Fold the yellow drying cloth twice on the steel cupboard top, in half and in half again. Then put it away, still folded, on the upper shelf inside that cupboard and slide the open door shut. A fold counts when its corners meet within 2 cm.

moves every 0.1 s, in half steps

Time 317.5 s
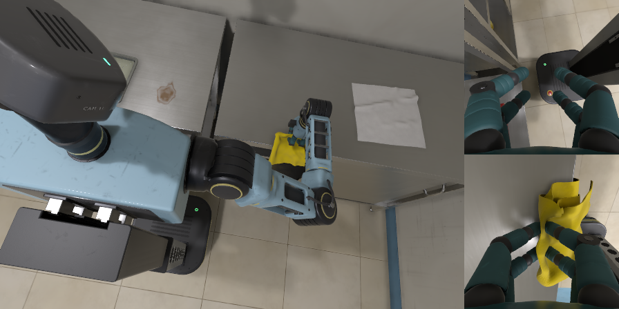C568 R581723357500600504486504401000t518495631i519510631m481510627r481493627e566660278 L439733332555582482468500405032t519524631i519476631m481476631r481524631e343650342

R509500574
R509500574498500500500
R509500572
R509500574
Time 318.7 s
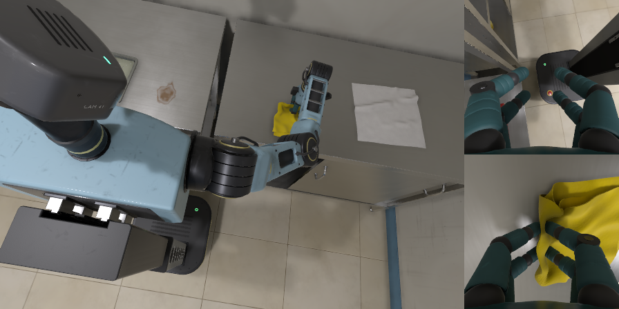C568 R585724388499600500486500401000t518495631i519510631m481510627r481493627e560661316 L439733332555582482468500405032t519524631i519476631m481476631r481524631e343650342

R500498506
hold
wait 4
Rt500517491i500474485m500486493r500514493
R500500498t500501497i500491494m500499499r500500499
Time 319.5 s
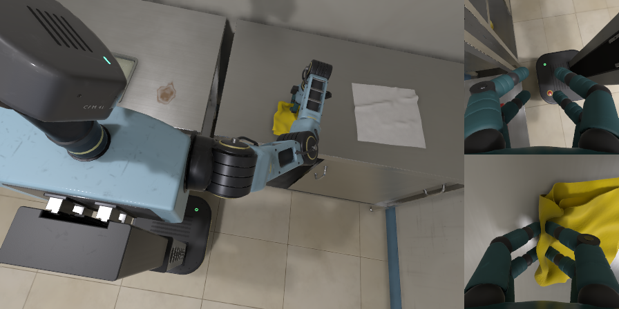C568 R586724389500600501486500401000t518495631i519510631m481510627r481493627e559660317 L439733332555582482468500405032t519524631i519476631m481476631r481524631e343650342

R500500500t500482500i500512500m500514503r500483504
Rt500477501i500520501m500519504r500477505
Rt500476501i500523502m500519504r500477504
R498498498t500488501i500514501m500511502r500487502
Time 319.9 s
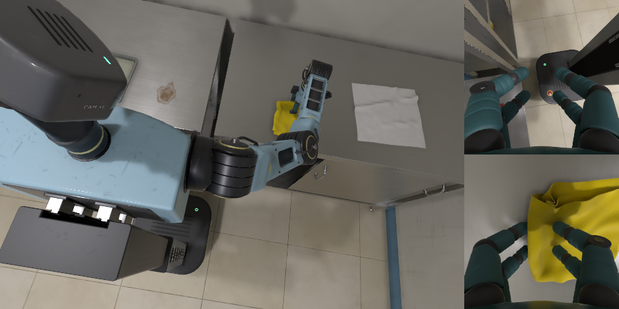C568 R586724389500600501486500401035t518474631i519525631m481526631r481475631e559660317 L439733332555582482468500405032t519524631i519476631m481476631r481524631e343650342

Rt500496500i500505500r500495500
hold
R498498498
R498498502
R500498506
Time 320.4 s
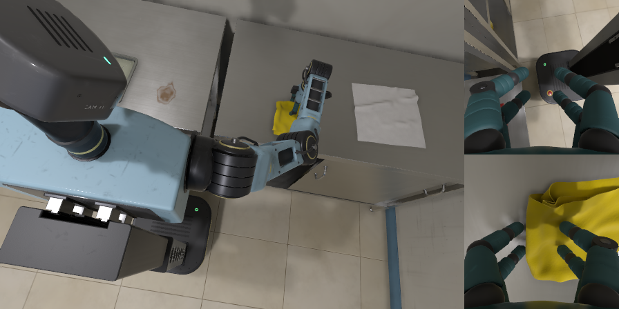C568 R586724389500600501486500401044t518470631i519530631m481530631r481470631e559660317 L439733331555582482468500405032t519524631i519476631m481476631r481524631e343650342

R500498508
R500498510
R498498510
R500498510
